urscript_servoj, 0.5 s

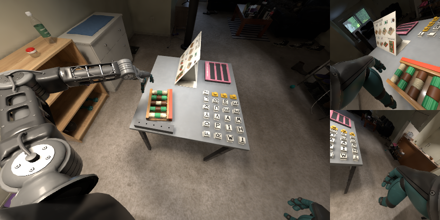R joints 7 50 -3 132 35 -92 40, 464 -324 181, 0 0 -100, 99 -16 0, 31, tips 15 24 124, 24 70 125, 6 70 125, -10 40 66. L joints 74 94 -84 112 60 -51 47, 494 510 168, 2 0 -100, -96 -29 -2, 91, tips 15 6 124, 24 -100 125, 6 -99 125, -10 -40 66. Torso joints 376. Base. Head 46 57. Camera 209 50 696, 38 39 -84, 72 -70 0
servoj([0.1288, 0.8774, -0.0563, 2.3106, 0.6152, -1.6133, 0.7064]) # right
rq_move(173) # right
set_thumb([0.015, 0.024, 0.124]) # right
set_index([0.024, 0.070, 0.125]) # right
set_middle([0.006, 0.070, 0.125]) # right
set_ring([-0.010, 0.040, 0.066]) # right
servoj([1.2891, 1.6466, -1.4613, 1.9619, 1.0529, -0.8885, 0.8266]) # left
rq_move(13) # left
set_thumb([0.015, 0.006, 0.124]) # left
set_index([0.024, -0.100, 0.125]) # left
set_middle([0.006, -0.099, 0.125]) # left
set_ring([-0.010, -0.040, 0.066]) # left
set_torso([0.376])
set_base([0.000, 0.000, 0.0000])
set_head([0.7994, 1.0009])

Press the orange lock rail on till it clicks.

set_index([0.023, 0.070, 0.125]) # right
set_ring([-0.010, 0.040, 0.065]) # right
servoj([1.3092, 1.5912, -1.3743, 1.6271, 1.3734, -1.0154, 0.4084]) # left
rq_move(0) # left
set_thumb([0.015, 0.012, 0.123]) # left
set_index([0.024, -0.105, 0.124]) # left
set_middle([0.006, -0.106, 0.126]) # left
set_base([0.000, 0.000, -0.0002])
